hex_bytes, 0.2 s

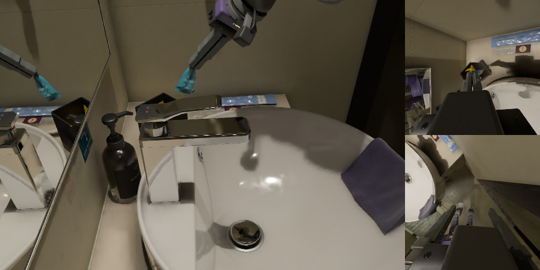R 398 208 729, 0 100 0, 69 0 73, 80. L -26 329 655, -60 77 24, 80 58 15, 2. Camera 1319, -3 62 78, 100 4 0

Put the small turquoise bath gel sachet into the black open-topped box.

8008008008008008000007A86A985372086E483F09
